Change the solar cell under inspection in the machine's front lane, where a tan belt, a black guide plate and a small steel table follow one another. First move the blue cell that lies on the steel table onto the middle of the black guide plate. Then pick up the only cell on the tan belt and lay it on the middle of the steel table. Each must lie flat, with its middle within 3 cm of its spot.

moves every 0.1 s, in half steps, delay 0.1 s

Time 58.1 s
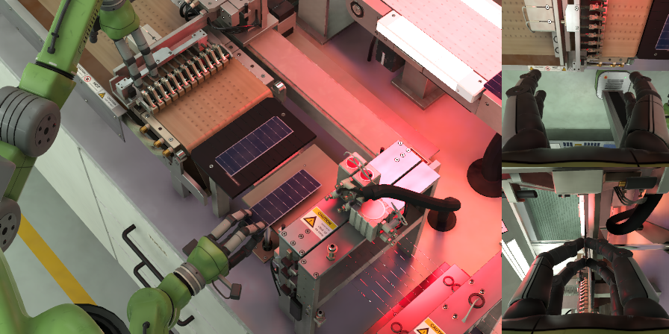C557 R497848442571500570500600500000t518494646i518505646m482507646r482496646e448828324 L435809514500600500565500424126t518574647i518426647m482426647r482574647e404773449

R504514495t500506498i500491496m500491496r500509496
R501508496t500502499i500497499m500497499r500503499
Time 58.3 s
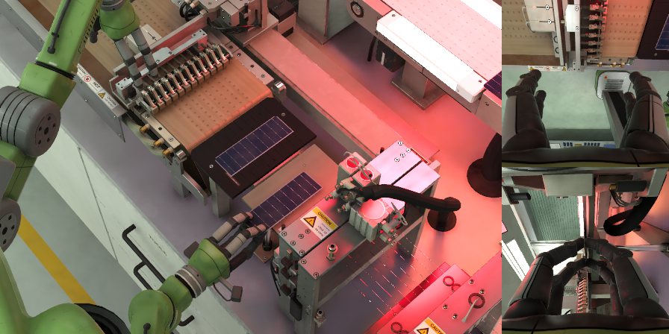C557 R497850442572500570500600500000t518494646i518505646m482507646r482496646e448828324 L435809515500600500565500424126t518574647i518426647m482426647r482574647e404773449

Rt500499500i500501500m500501500r500499500
Rt500499500i500501500r500499500
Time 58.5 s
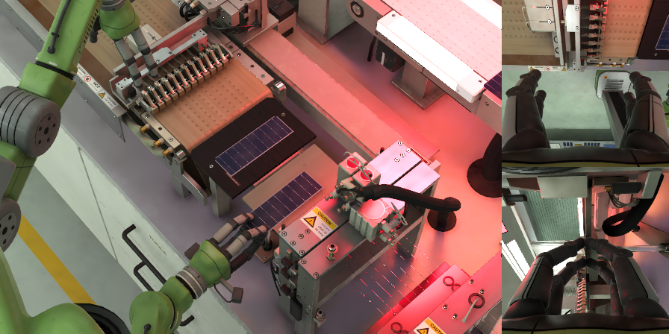C557 R497851442572500570500600500000t518493646i518506646m482508646r482495647e448828324 L435809515500600500565500424126t518574647i518426647m482426647r482574647e404773449

Rt500498500i500502500m500502500r500499500
Rt500498500i500502500m500502500r500498500
